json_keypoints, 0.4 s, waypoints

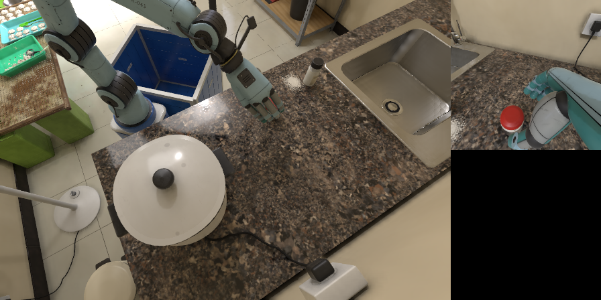R 278 628 107, -33 34 -88, 71 71 0, 88, tips 18 3 148, 25 109 149, 5 108 149, -15 109 145, -33 111 128. Camera 713 623 649, -39 -13 -91, -26 96 -3
{"arm": {"points": [318.4, 587.9, 212.2, 240.3, 590.0, 106.4, 316.4, 666.4, 106.6], "thumb": [17.8, 3.0, 148.0], "index": [25.3, 108.8, 149.3], "middle": [4.9, 108.5, 149.3], "ring": [-14.6, 109.4, 144.8], "little": [-33.1, 110.6, 128.3]}}

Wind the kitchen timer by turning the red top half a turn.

{"arm": {"points": [307.6, 599.2, 187.2, 231.5, 603.5, 81.4, 303.6, 675.7, 81.6], "thumb": [17.8, 4.9, 148.0], "index": [25.3, 107.8, 149.3], "middle": [4.9, 106.5, 149.3], "ring": [-14.6, 107.8, 144.8], "little": [-32.2, 109.3, 128.9]}}
